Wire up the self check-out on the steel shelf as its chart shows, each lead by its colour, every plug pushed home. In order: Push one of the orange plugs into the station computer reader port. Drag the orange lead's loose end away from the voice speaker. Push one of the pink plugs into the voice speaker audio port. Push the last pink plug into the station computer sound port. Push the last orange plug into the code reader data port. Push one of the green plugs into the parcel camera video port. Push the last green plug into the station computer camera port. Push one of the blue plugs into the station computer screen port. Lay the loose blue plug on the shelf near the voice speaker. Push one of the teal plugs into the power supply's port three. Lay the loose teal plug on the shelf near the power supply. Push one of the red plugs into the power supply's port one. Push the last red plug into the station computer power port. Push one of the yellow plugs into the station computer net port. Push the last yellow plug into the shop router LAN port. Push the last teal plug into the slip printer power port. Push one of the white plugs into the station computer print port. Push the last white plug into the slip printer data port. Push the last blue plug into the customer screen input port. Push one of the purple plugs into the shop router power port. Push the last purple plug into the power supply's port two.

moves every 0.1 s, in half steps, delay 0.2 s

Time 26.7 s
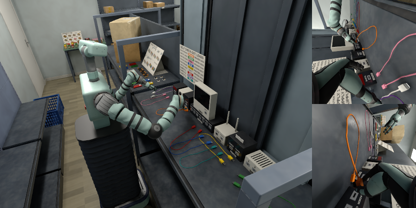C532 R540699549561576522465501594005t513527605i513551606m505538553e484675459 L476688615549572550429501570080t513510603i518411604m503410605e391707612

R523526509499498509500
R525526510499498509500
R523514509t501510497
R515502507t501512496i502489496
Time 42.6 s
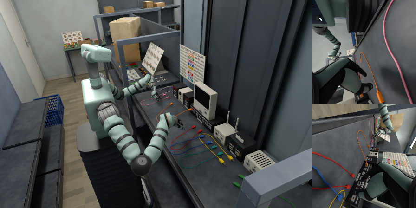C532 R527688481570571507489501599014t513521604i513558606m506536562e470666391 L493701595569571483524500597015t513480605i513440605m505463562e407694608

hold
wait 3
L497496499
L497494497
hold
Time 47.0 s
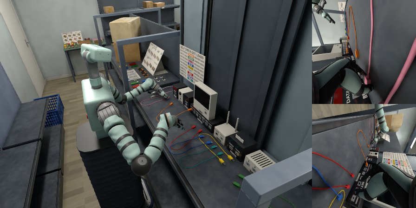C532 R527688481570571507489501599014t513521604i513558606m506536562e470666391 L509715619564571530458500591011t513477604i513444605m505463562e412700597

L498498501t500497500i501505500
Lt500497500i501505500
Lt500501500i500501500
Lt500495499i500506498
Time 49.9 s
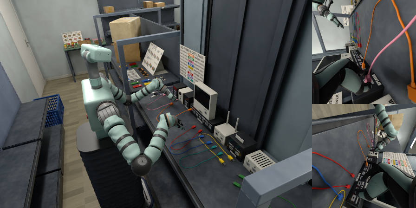C532 R527688481570571507489501599014t513521604i513558606m506536562e470666391 L527698573566571526463499593005t513474604i514449605m506462554e428696587

L508500493t501490497i501509496
Lt501494499i501505499
L496496501i500505498
hold
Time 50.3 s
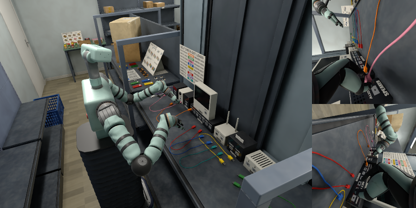C532 R527688481570571507489501599014t513521604i513558606m506536562e470666391 L531699569566571525464500593005t513474604i513450605m506462553e431695586

Li501506498m500500501
hold
hold
L497496503
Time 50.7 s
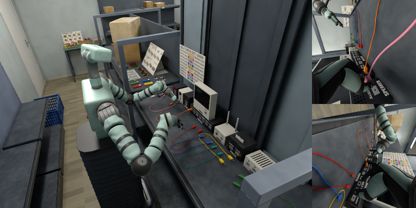C532 R527688481570571507489501599014t513521604i513558606m506536562e470666391 L531699569566571525464500593005t513474604i513449605m506462553e430695586

hold
hold
hold
L505510502497500503500
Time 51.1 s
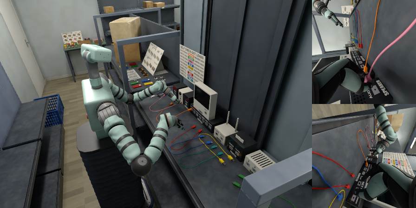C532 R527688481570571507489501599014t513521604i513558606m506536562e470666391 L531699569566571525464500593005t513474604i513449605m506462553e430695586

L513522506494500507500e512486508
L520528507495498508500e515478518
L523526509495498508500t501493498i501507498
L519516510t501492498i501508498
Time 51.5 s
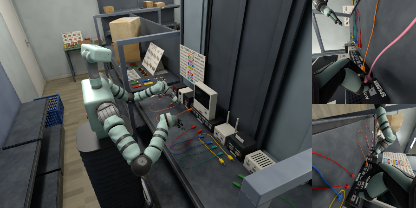C532 R527688481570571507489501599014t513521604i513558606m506536562e470666391 L534703570563574523464501593005t513474604i513449605m506462553e433692588

L511504506499500503500t501490497i501510497m500500499
L503496503t501492497i501508497
Lt501494498i501506498
hold
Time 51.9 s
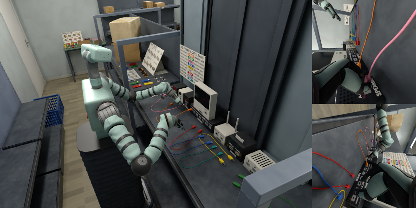C532 R527688481570571507489501599014t513521604i513558606m506536562e470666391 L537706571560577522464501593005t513473604i513450605m506462553e435690588

Lm500500501
L498498501
L501498502
L504498505
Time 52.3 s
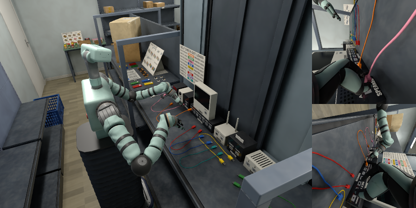C532 R527688481570571507489501599014t513521604i513558606m506536562e470666391 L537706571560576523463501593005t514474604i513450605m506462553e435690588

L508498505
L511498506
L509496507
L507496506
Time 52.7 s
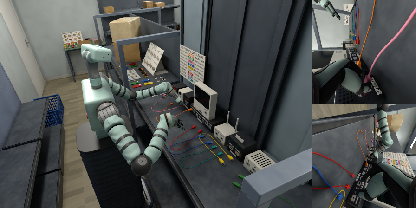C532 R527688481570571507489501599014t513521604i513558606m506536562e470666391 L539706572560577522464501593005t514474604i513450605m506462553e437688588

Lt499492498i501507498
Lt499491497i501509497
Lt499489497i501510497m500500499
L499496503t500488497i502512496
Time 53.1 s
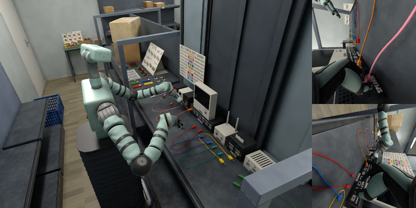C532 R527688481570571507489501599014t513521604i513558606m506536562e470666391 L540706573560577522464501593005t514474604i513450605m506462553e438687588

L501496502t500484495i503516494
L504496505t501477491i504523489
L509498507t501477490i504524489
L512498508t501476489i504524488
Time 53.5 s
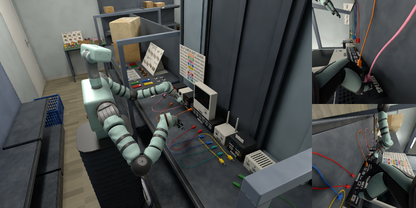C532 R527688480570571507489500599014t513521604i513558606m506536562e470666391 L541706573560577522464501593004t514472604i515450605m506462553e438687588

L516496509500502500500
L517496511t500477490
L517496511
L512496510499500498500
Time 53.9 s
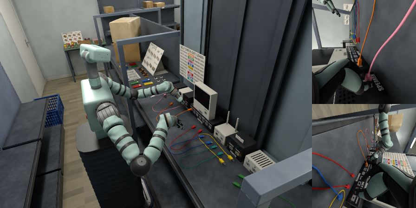C532 R527688480570571507489500599014t513521604i513558606m506536562e470666391 L543706573560577522465501594003t517472604i513450605m506462552e441685588

hold
L510498509
hold
Lt498482493i503519492
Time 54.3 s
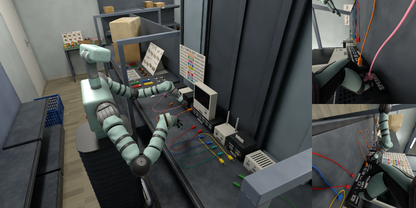C532 R527688480570571507489500599014t513521604i513558606m506536562e470666391 L543706574561577521465501594003t518472604i513450605m506462552e441684588

L507498508t499494498i501507498
L503500507t499500500i499500500
L500502504t498501500i496499500
Lt499502500i498499499
Lt500502500i499498500
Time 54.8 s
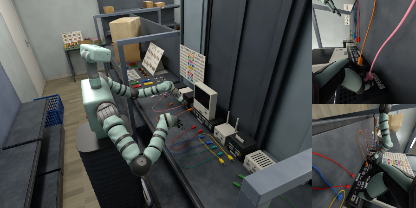C532 R527688480570571507489500599014t513521604i513558606m506536562e470666391 L543706574561577521465502594005t518473604i514448605m506462552e441685588

Lt499505500i499495500m500500502
Lt497505500i499494500m500501505
L499496503t496504500i499493500m500502506
L494494500t496502501i498493501m500501506
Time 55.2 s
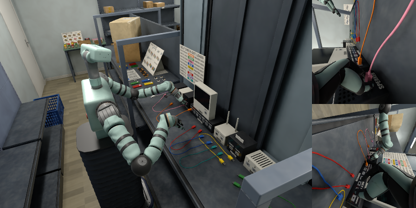C532 R527688481570571507489501599014t513521604i513558606m506536562e470666391 L543706574561577521465502594009t518476604i514447605m506462553e441685588

L489490498i498494501m499500505
L481486494i499498501
L470478490t499500500i500502500
L463466486502500499500i501503500m500500501
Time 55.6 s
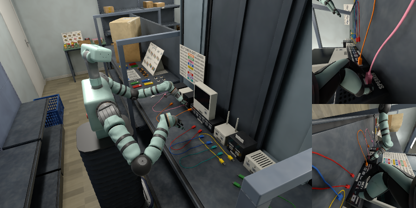C532 R528688481570571507489501599014t513521604i513558606m506536562e470666391 L541704573561576522465502594015t514480605i512439606m505464561e439686589

L460456485m500500501
L465460488501500502500
L476470492501500502500
L486484497
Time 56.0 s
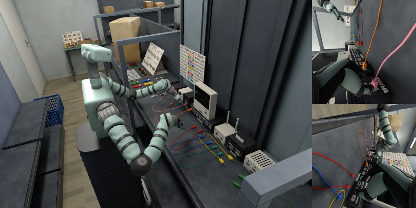C532 R527688481570571507489501599014t513521604i513558606m506536562e470666391 L535698571561576523464501593014t513480605i513441606m505464562e435688591

hold
hold
hold
L492494514500496500500t500502500i500499500
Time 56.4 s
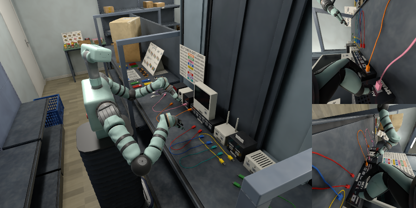C532 R527688481570571507489501599014t513521604i513558606m506536562e470666391 L532695570560576523464500593014t513480605i513441606m505464562e435688592

L485492527499490498500
L473494547501484497500e475516512
L463494566501478497500e464520518
L457494578501472497500e457518523
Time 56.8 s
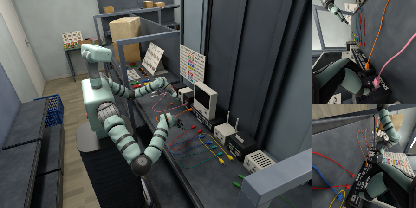C532 R527688481570571507489500599014t513521604i513558606m506536562e470666391 L530694575559576527458500591016t513481605i513440606m505464562e432690594

L457494585503470497500e458514525
L459494584503470497500e459512522
L459496582503470497500e460512519
L457498583503468497500e461512515
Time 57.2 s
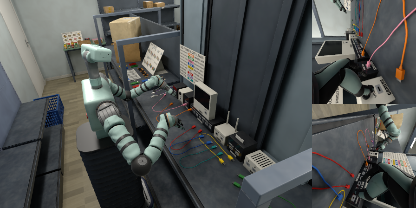C532 R527688481570571507489501599014t513521604i513558606m506536562e470666391 L520693596553574542437500578017t513481605i513440606m505464562e422694599

L457504583504468499500e460512513
L457510583504470499500e461510511
L457514583504470499500e460512509
L460518580504472499500e465510505
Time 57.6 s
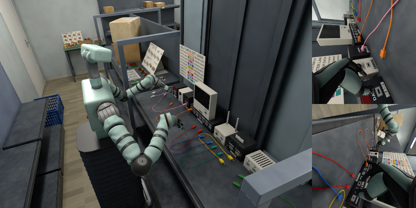C532 R527688481570571507489501599014t513521604i513558606m506536562e470666391 L510695614543572555421500561017t513481605i513440606m505464562e413696602

L465518571504474499500
L474512550502480499500
L484508530502488499500
L490504512
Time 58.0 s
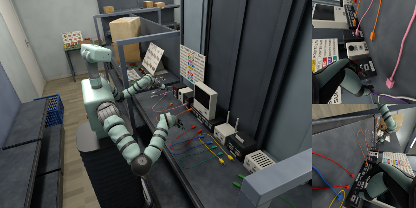C532 R527688481570571507489501599014t513521604i513558606m506536562e470666391 L504699627534571562412500548017t513481605i513440606m505464562e406698603

hold
hold
hold
hold
hold
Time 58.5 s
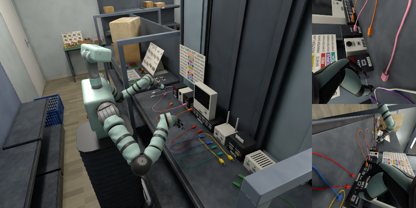C532 R527688481570571507489501599014t513521604i513558606m506536562e470666391 L503700629533570563411500546017t513481605i513440606m505464562e405698603

L499496498
hold
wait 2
L499510503
L500524504500502500500
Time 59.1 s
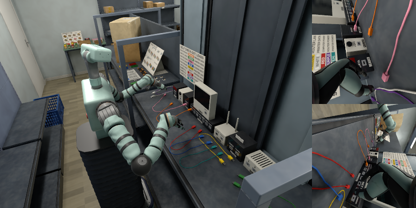C532 R527688481570571507489501599014t513521604i513558606m506536562e470666391 L503700629533570563411500546017t513481605i513440606m505464562e405698603

L503538507499506498500
L504548511500506500500
L503544507500504500500
L500536504
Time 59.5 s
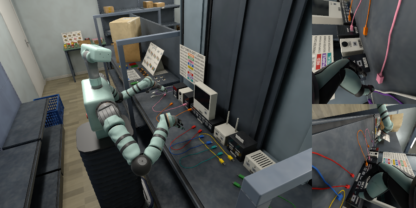C532 R527688481570571507489501599014t513521604i513558606m506536562e470666391 L504708630535571562413500549017t513481605i513440606m505464562e403699603

L498526501
L497514499
L497504499
L497500499
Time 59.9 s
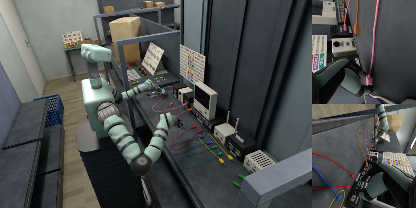C532 R527688481570571507489501599014t513521604i513558606m506536562e470666391 L504714631535571561413500550017t513481605i513440606m505464562e402700602

hold
Lt500495500i500506500
hold
Lt500495500i500506500
Lt500495500i500507500
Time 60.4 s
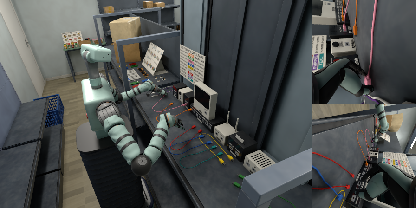C532 R527688481570571507489501599014t513521604i513558606m506536562e470666391 L504715631535571561413500550012t513479605i513443606m505464562e402700602

L498498501t500496500i500507500
Lt500496500i501508500
Li501507499
Lt501494498i502509497
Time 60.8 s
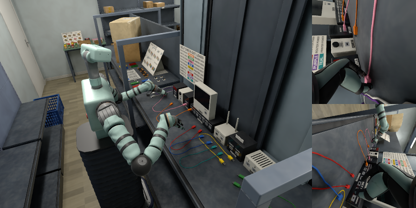C532 R527688481570571507489501599014t513521604i513558606m506536562e470666391 L504715630535571561413500550006t513475605i513449607m505464562e402700602

Lt501488496i502514494m500500498
Lt502482494i503517493m500500497
Lt501485495i502514494
Lt501487496i502512496m500500497
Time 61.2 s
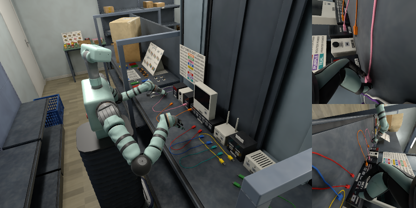C532 R527688481570571507489501599014t513521604i513558606m506536562e470666391 L504715631535571561413500550004t513474604i513451606m505463561e402700602

Lt501492498i501507498m500500497
L499494498
L500488496500502500500i502509497m500500497
L505476485500504500500i502508497
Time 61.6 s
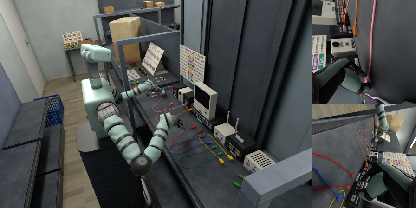C532 R527688481570571507489501599014t513521604i513558606m506536562e470666391 L504714630535571561413500549005t513474604i513450606m505463557e402700602

L510464470500508500500i501508497m500500498e516498496
L515460449500514500500m500500498
L520462430500518500500
L525466420500518500500
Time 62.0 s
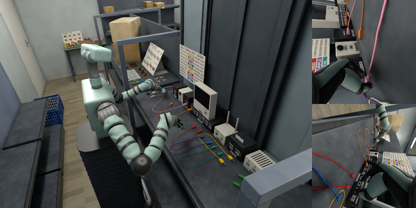C532 R527688481570571507489501599014t513521604i513558606m506536562e470666391 L507708624539571559416500555005t513474604i513450606m505463555e405699601

L526472417500516500500
L527476415500516500500e536504476
L527480415498516501500e538504471
L527482415497514499500
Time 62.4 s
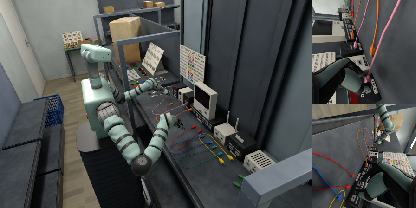C532 R527688481570571507489501599014t513521604i513558606m506536562e470666391 L513703606546570554424500565005t513474604i513450606m505463554e412699598

L527484413499514498500
L527486413500514500500
L527486415500514500500
L529486414500514500500
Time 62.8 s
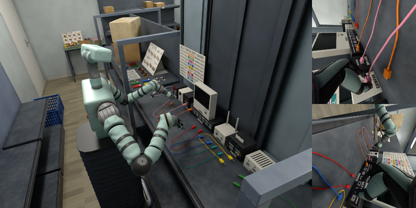C532 R527688481570571507489501599014t513521604i513558606m506536562e470666391 L520700586551571549431500573005t513474604i513450606m505463554e420699591

L530490411500514500500e539486474
L531494413497512499500i501509497m500499499e540480482
L532494415497514499500t501490497i502510497e542472493
L533496417500516500500t501488496i502512496e544466498
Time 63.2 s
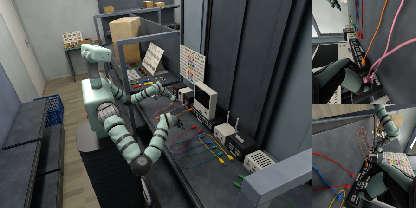C532 R527688481570571507489501599014t513521604i513558606m506536562e470666391 L529698564556571543440500580005t513474604i513450606m505463554e429696586

L531496420500514500500t501486495i502513495e546462502
L531496418497516499500t502485495i503515494e549456500
L533496419497518499500t502484495i503517494e550452496
L537498424498520501500i503516494e553444493
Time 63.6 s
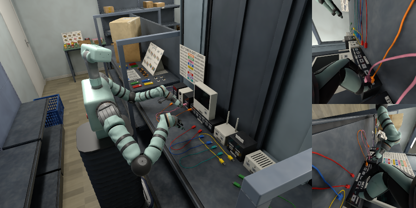C532 R527688481570571507489501599014t513521604i513558606m506536562e470666391 L537698545561570536449500586004t513474604i514451606m505462553e439688585

L538502432498522501500e552438491
L535502450497520499500e541446491
L523500472497514499500e526466490
L511498489
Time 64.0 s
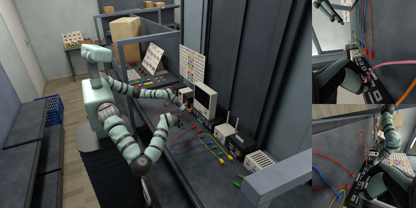C532 R528688480570571507489501599014t513521604i513558606m506536562e470666391 L545699533565571528461500592004t512473604i516451606m505462553e449676583

L503496497500504500500t504487496i500514494
Lt504492498i499509497
L496496501t504493498i498508497
hold
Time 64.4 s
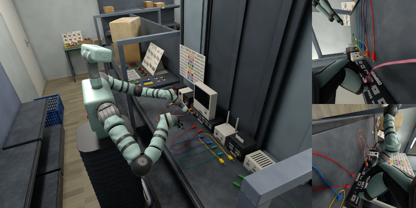C532 R527688481570571507489501599014t513521604i513558606m506536562e470666391 L547699531566571525464500593004t513474604i515451606m505462553e451674582

Li500508498
Lt500492498i501507498
hold
hold
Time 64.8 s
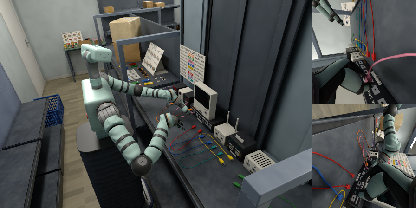C532 R527688481570571507489501599014t513521604i513558606m506536562e470666391 L547699531566571525464500593005t515474604i513450606m505462553e451674582

hold
L503510501501502502500
L507522502501504504500
L514526503501504504500
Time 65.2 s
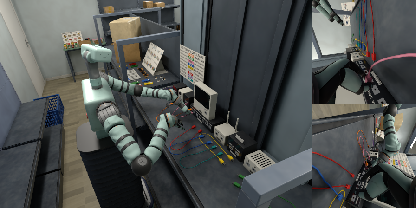C532 R527688481570571507489501599014t513521604i513558606m506536562e470666391 L547700531566571525465499594005t514474604i513450606m505462553e452674581

L517526506501504504500
L515514507t500491498i501509497
L510502505501502502500t500490497i502510496
L503498503t500491498i502508497
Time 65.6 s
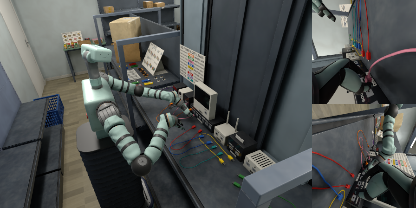C532 R527688481570571507489501599014t513521604i513558606m506536562e470666391 L551706532564573524468497595005t514474604i513450606m505462553e454672578

Lt500492498i501507498
hold
hold
hold
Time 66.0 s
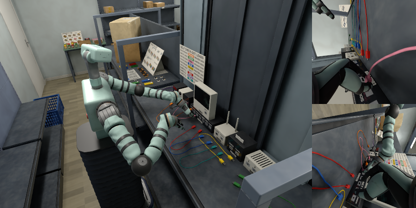C532 R527688481570571507489501599014t513521604i513558606m506536562e470666391 L552706532564573524468497595005t514474604i513450606m505462553e454671577

hold
hold
L497496503
hold
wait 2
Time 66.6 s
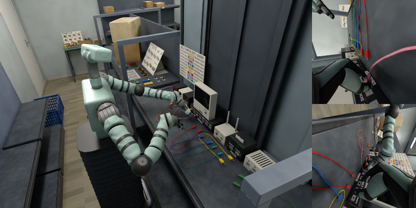C532 R527688481570571507489501599014t513521604i513558606m506536562e470666391 L552706532564573524468497595005t514474604i513450606m505462553e454671578

L499496503
L501498504
L506498504
L508496505
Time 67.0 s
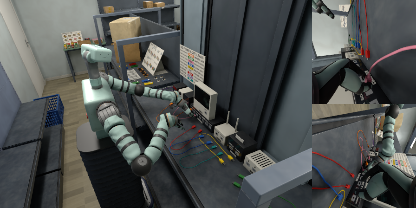C532 R527688481570571507489501599014t513521604i513558606m506536562e470666391 L552706532564573524468497595005t513474604i513450606m505462553e454671577

L508496505
L506496504
L503496503t499491497i501509497
Lt499490497i502511496
